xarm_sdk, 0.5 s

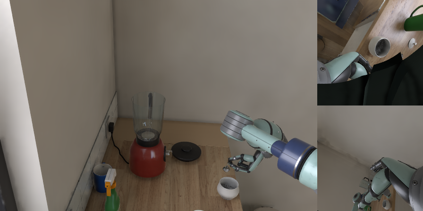R 422 -81 1398, -30 95 8, 95 31 -9, 96, tips 15 -12 123, 21 106 124, 4 106 125, -13 107 122. L 477 415 1009, 26 96 -10, 32 1 95, 0, tips 15 -41 124, 23 -53 125, 6 -53 125, -10 -43 56. Camera -649 676 1876, 88 4 -48, 7 -100 3
right.set_servo_cartesian([421.9, -81.0, 1398.2, -45.3, -83.1, -26.8])
right.set_gripper_position(850)
right.move_thumb(15.0, -11.9, 123.1)
right.move_index(21.1, 105.6, 124.2)
right.move_middle(4.0, 106.2, 125.3)
right.move_ring(-12.5, 106.7, 121.6)
left.set_servo_cartesian([477.5, 414.7, 1009.4, 96.1, -17.8, 162.7])
left.set_gripper_position(0)
left.move_thumb(14.9, -41.0, 123.6)
left.move_index(23.2, -53.1, 124.8)
left.move_middle(5.6, -52.7, 124.7)
left.move_ring(-9.9, -42.9, 55.8)

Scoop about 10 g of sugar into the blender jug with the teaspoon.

right.set_servo_cartesian([421.4, -80.7, 1398.4, -44.9, -83.2, -27.2])
right.move_thumb(14.9, -11.9, 123.1)
left.set_servo_cartesian([495.4, 466.0, 1112.9, 94.0, -18.7, 153.2])
left.move_thumb(15.2, -55.1, 117.9)
left.move_index(21.5, -45.2, 121.6)
left.move_middle(5.5, -45.9, 121.2)
left.move_ring(-9.9, -42.5, 56.0)
